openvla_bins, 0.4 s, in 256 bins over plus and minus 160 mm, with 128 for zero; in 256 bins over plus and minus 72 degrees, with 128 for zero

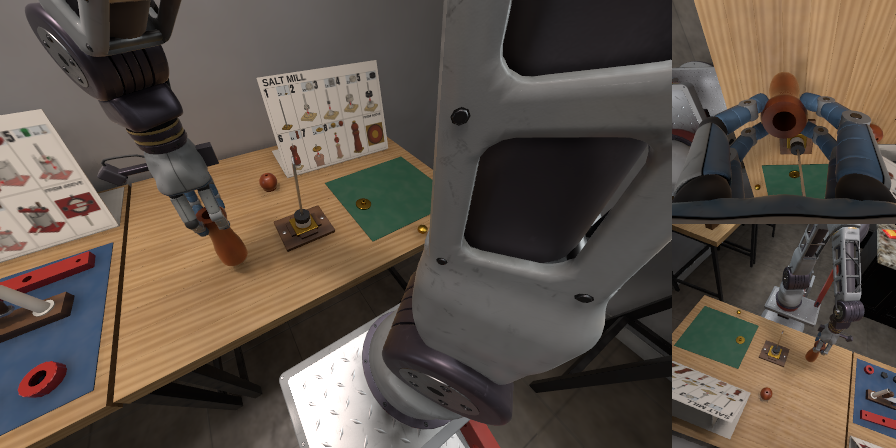R -234 -13 419, 0 66 75, -47 -66 58, 33, tips 19 -24 146, 18 25 146, -18 25 146, -18 -25 146. Camera 483, 0 -65 -76

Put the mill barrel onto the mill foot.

134 99 101 128 128 128 36 128 130 127 128 126 128 128 125 127 128 130 127
